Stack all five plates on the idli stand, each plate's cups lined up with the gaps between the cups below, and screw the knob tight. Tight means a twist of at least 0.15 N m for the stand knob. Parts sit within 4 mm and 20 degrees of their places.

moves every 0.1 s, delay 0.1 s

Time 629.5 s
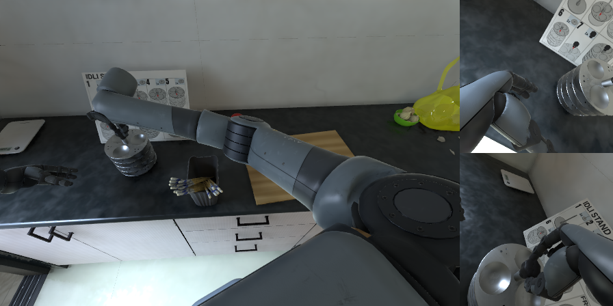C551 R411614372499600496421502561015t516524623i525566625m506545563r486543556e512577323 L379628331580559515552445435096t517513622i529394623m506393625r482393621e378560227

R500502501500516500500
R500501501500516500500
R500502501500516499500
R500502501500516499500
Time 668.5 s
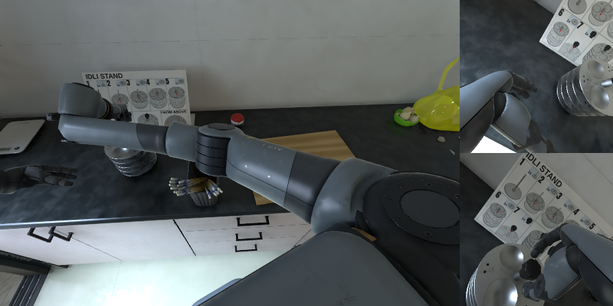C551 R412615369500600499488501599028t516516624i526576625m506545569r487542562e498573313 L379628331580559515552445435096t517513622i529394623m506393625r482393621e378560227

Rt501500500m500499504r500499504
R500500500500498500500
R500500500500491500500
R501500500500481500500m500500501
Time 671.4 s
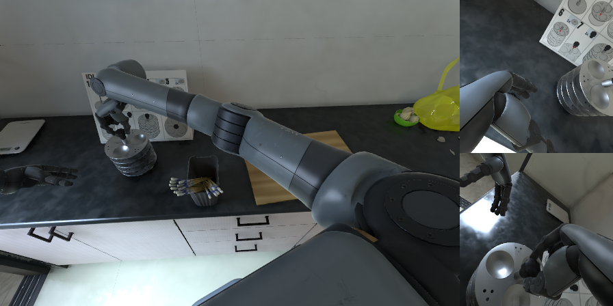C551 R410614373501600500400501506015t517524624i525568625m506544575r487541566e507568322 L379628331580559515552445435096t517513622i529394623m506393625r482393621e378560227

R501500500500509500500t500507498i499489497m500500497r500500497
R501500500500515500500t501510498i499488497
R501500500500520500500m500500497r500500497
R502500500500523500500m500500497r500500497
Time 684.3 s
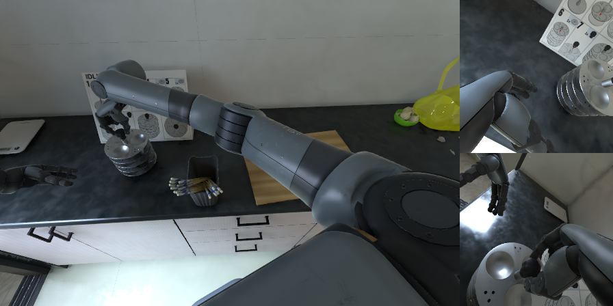C551 R410614372501600499401501512015t516525623i525568624m506544574r487541566e509569323 L379628331580559515552445435096t517513622i529394623m506393625r482393621e378560227

R501500500501523500500t501510498i499490498m500500497r500500497
R501500500500523500500t502510498m500500497r500500497
R501500500500523500500m500500497
R501500500500524500500m500500497r500500497
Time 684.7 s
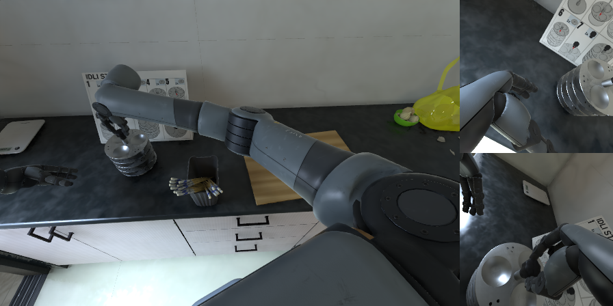C551 R411615372501600499408501539013t515526623i525567625m506544571r487541563e513573325 L379628331580559515552445435096t517513622i529394623m506393625r482393621e378560227

R501500500500523500500
R501500499500523500500m500500497r500501497
R501500499500523500500
R501500500500523500500m500500497r500501498
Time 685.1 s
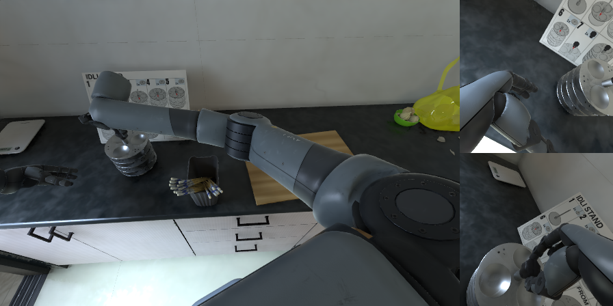C551 R412615371500600499430501571013t515525623i525567625m506544567r487541559e512575323 L379628331580559515552445435096t517513622i529394623m506393625r482393621e378560227

R501500499500523500500
R501500499500524500500
R501500499500523499500t503511498m500501499r500501499
R501500499501523499500
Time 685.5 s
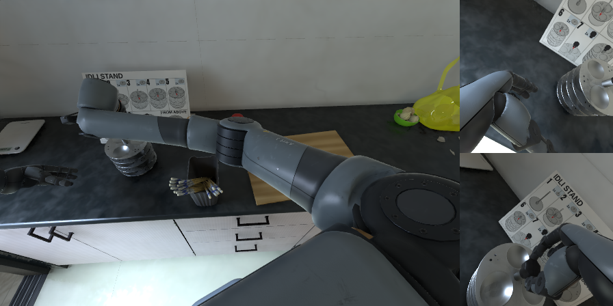C551 R412615370499600498459501591013t515525623i525567625m506544564r487542557e507575320 L379628331580559515552445435096t517513622i529394623m506393625r482393621e378560227

R501500499501519500500
R500500499500514500500
R500500500500508500500
hold
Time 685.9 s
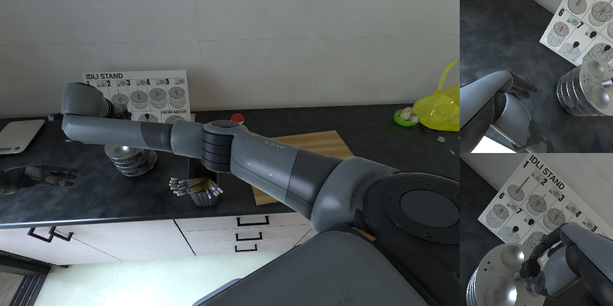C551 R412615369499600499486501599014t516526624i525567625m506545564r486543556e500573315 L379628331580559515552445435096t517513622i529394623m506393625r482393621e378560227

hold
Rt503509498i499492498
Rt501504499i500497499
Rt500499500i500501500
Rt500499500i500501500
Rt500498500i500502500
Rt500498500i500502500
Rt500496500i500504500m500500501
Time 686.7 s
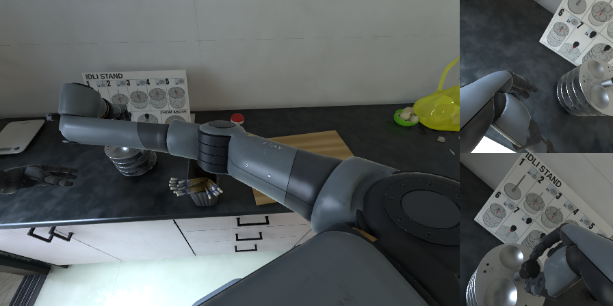C551 R412615369499600499488501599017t515523624i525569625m506545564r486543556e499573314 L379628331580559515552445435096t517513622i529394623m506393625r482393621e378560227

Rt501493500i501508500m500499505r500499505
Rm500498507
Rm500499507r500499505
Ri500501500m500500506r500499505
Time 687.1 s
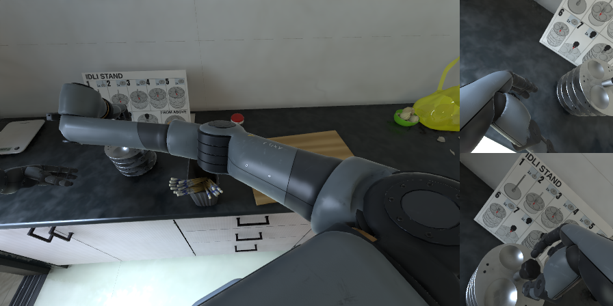C551 R412615369499600499488501599027t516517624i526576625m506543569r487542561e499573314 L379628331580559515552445435096t517513622i529394623m506393625r482393621e378560227

Rr500499505
Rm500500503r500499504
hold
R500501500m500500501
R500501500500494500500e506500506
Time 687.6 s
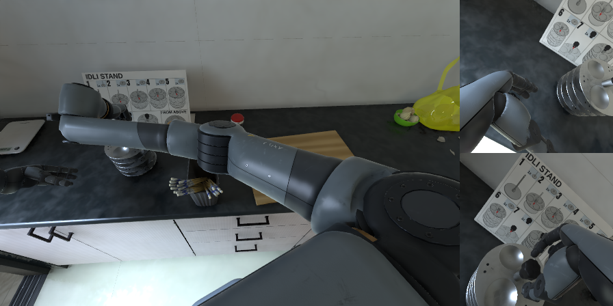C551 R412615369499600499488501599028t516516624i526577625m506543575r487541566e499573314 L379628331580559515552445435096t517513622i529394623m506393625r482393621e378560227

R500501500500486500500
R500500501500476500500
R500500501499468500500
R500499502499464500500
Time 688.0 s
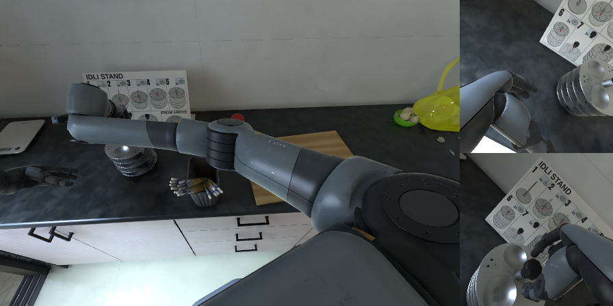C551 R412615370500600499468501595028t516516624i526577625m506543575r487540566e504574318 L379629331580559515552445435096t517513622i529394623m506393625r482393621e378560227

R500499501500462500500
R499499501500462500500
R499500501500463500500e510492510
R499500501499463501500
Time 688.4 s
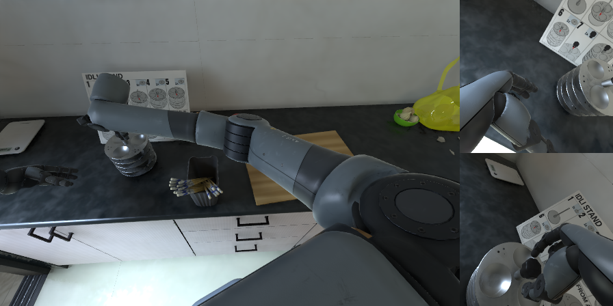C551 R411615371502600499424502565028t516516624i526577625m506543575r487540566e512575323 L379629331580559515552445435096t517513622i529394623m506393625r482393621e378560227

R499499501499463500500
R499498501499468500500
R499498499500477501500
R499499499500487501500
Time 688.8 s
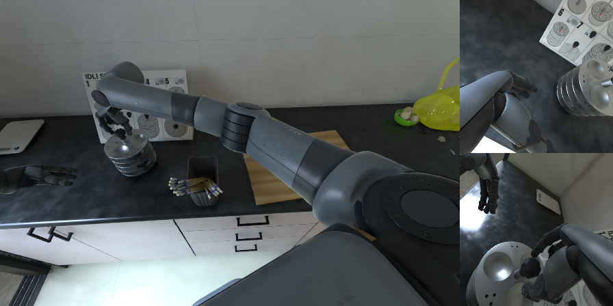C551 R411615372502600499402502517028t516516624i526577625m506543575r487540566e510569324 L379628330580559515552445435096t517513622i529394623m506393625r482393621e378559227

hold
hold
hold
hold
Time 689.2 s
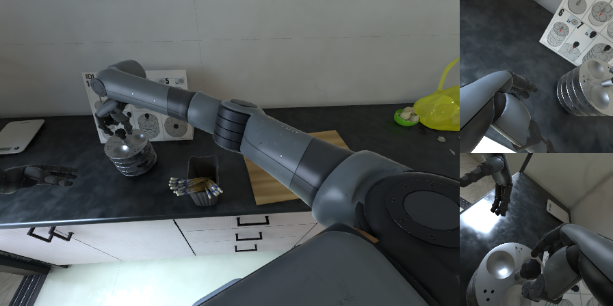C551 R410615372501600500400501506028t516516624i526577625m506543575r487540566e508567323 L379628331580559515552445435096t517513622i529394623m506393625r482393621e378560227

Rt501502500i500498500
Rt501505500i500495500
hold
Rt500505500i500495500
Rt500504500i500495500
Rt500504500i500495500
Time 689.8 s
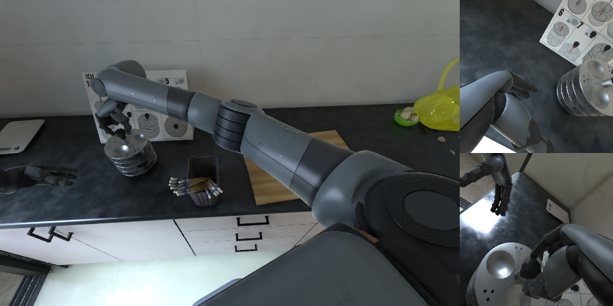C551 R410615373501600500400501506021t517520624i526572625m506543575r487540566e508567323 L379628331580559515552445435096t517513622i529394623m506393625r482393621e378560227

Rt500504500i500495500
Rt500504500i500499500
Rt500502499i500497499
Rt500508498i499491497m500500498r500500498
Rt501514496i499484495m500500497r500500497
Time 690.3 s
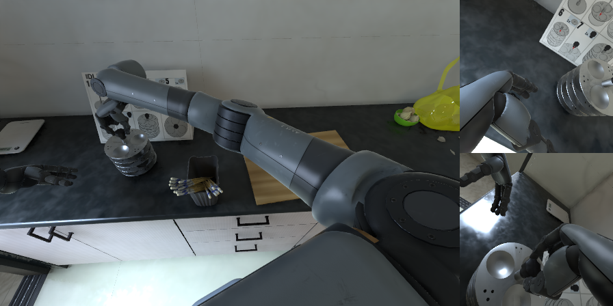C551 R410615373501600500400501506015t517524624i525568625m506543575r487540566e508567323 L379628331580559515552445435096t517513622i529394623m506393625r482393621e378560227

Rt501516496i498483495m500500497
Rt502516496m500500497r500500497
R501499500500504500500m500500497r500500497
R501499500500509500500m500500497
